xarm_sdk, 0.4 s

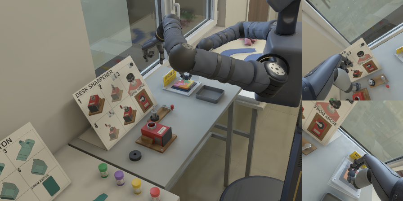R 520 -153 958, 0 0 -100, 100 -9 0, 14, tips 15 32 124, 25 59 125, 5 62 125, -10 42 56, -22 41 51. L 580 101 1174, 0 0 -100, -100 4 0, 39, tips 15 -10 125, 15 -83 126, 6 -44 74, -10 -40 66, -21 -40 59. Base. Camera -20 1270 1832, 40 -73 -55, -90 -43 -8
right.set_servo_cartesian([520.3, -152.8, 957.7, -179.9, -0.2, 85.0])
right.set_gripper_position(123)
right.move_thumb(15.0, 31.9, 123.8)
right.move_index(24.7, 59.3, 125.2)
right.move_middle(5.0, 62.3, 124.8)
right.move_ring(-9.7, 41.7, 56.4)
right.move_little(-21.8, 41.4, 51.3)
left.set_servo_cartesian([580.3, 101.4, 1173.8, 179.9, 0.0, -92.4])
left.set_gripper_position(341)
left.move_thumb(15.3, -9.8, 124.6)
left.move_index(15.2, -82.8, 125.6)
left.move_middle(6.2, -43.8, 74.0)
left.move_ring(-10.2, -40.4, 65.8)
left.move_little(-21.2, -39.5, 59.3)
base.move(0.0, 0.0, 0.0)

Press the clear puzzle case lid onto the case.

right.set_servo_cartesian([556.0, -205.1, 933.8, -180.0, -0.1, 81.7])
right.set_gripper_position(2)
right.move_thumb(18.0, 58.6, 112.9)
right.move_index(21.8, 46.4, 120.3)
right.move_middle(5.2, 50.2, 119.3)
right.move_ring(-10.2, 42.6, 55.9)
right.move_little(-21.1, 40.6, 51.9)
left.set_servo_cartesian([580.4, 101.5, 1173.9, 179.9, 0.2, -92.6])
left.set_gripper_position(340)
left.move_thumb(15.3, -9.7, 124.6)
left.move_index(15.3, -82.1, 125.6)
left.move_middle(6.2, -43.6, 73.5)
left.move_ring(-10.4, -40.8, 65.1)
left.move_little(-20.8, -39.5, 59.4)
